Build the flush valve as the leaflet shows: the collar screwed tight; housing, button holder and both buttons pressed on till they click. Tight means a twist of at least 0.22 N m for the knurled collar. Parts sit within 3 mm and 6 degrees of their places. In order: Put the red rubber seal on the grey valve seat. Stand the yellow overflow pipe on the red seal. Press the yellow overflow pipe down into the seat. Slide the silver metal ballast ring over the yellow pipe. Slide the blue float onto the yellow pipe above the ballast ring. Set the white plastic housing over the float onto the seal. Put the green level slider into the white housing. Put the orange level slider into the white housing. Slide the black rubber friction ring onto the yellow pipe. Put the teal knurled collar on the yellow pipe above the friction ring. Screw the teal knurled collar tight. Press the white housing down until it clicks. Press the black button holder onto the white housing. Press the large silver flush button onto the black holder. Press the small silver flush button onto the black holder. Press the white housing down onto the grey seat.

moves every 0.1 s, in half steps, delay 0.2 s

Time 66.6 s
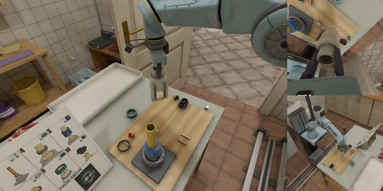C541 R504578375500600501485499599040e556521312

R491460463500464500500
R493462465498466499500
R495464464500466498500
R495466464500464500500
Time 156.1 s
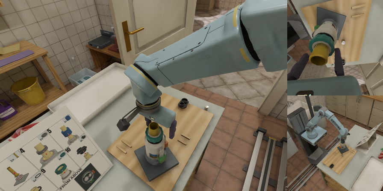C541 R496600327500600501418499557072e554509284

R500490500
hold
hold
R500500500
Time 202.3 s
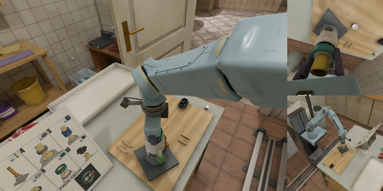C541 R500603328499600500509500600054e546514272

R500496508
R498494509500492500500
R494496508500482500500
R491498504500470500500
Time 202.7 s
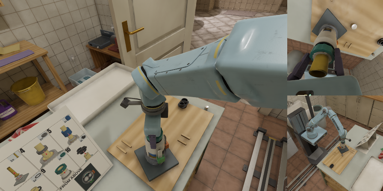C541 R500603328500600500509500600067e545515272

R488498501500460500500
R487498499500452500500
R484500496500446500500
R484502494500444500500
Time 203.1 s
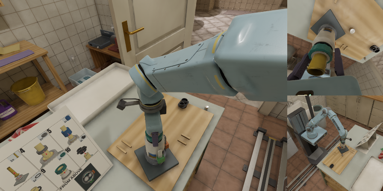C541 R498603329500600500492500600067e546515275

R485500491500444500500
R487500489500446500500
R489500488500446500500
R489500488500444500500
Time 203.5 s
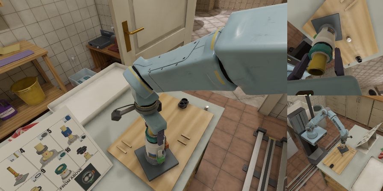C541 R495603328500600500452500588067e547514278

R489500490500444500500
R491502488500444500500
R492502485500446500500
R494500483500444500500
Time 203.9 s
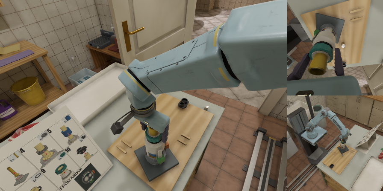C541 R492603326500600500417500556067e548513280

R494500485500444500500
R496502484500446500500
R498500484500446500500
R500498484500444500500
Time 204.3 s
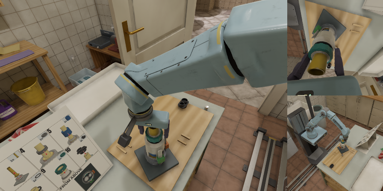C541 R491603322500600500401500516067e550512282

R502498483500444500500
R504500484500446500500
R507502486500444500500
R507500486500444500500
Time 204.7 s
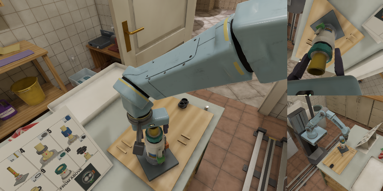C541 R490603319500600500403500475067e552511284

R509500487500446500500
R512500489500446500500
R514500490500444500500
R514500490500444500500
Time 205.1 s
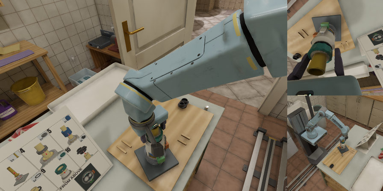C541 R492603316500600500422500437067e555509286

R514500490500444500500
R514500490500444500500
R515500492500446500500
R516500496500446500500
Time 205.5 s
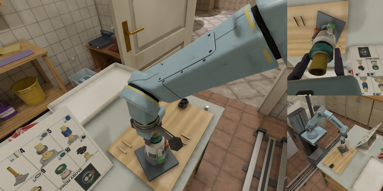C541 R495603314500600500451500413067e559507288

R516498498500446500500
R516498500500444500500
R517500502500444500500
R514502505500444500500
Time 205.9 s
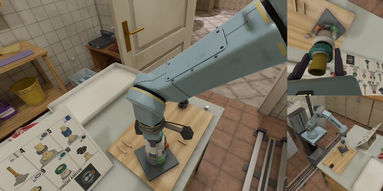C541 R498603312500600500491500400067e562505291

R514502507500444500500
R515502509500444500500
R515502509500444500500
R513500509500446500500
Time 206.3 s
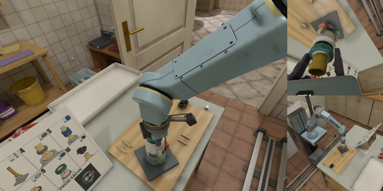C541 R502603313500600500538500408067e566505295

R515500509500446500500
R513500511500446500500
R511500512500444500500
R509500512500446500500
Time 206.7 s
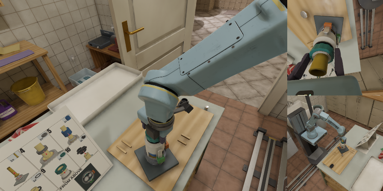C541 R505603315500600500573500432067e569504299

R508500515500444500500
R504500516500444500500
R502500516500446500500
R500500516500446500500
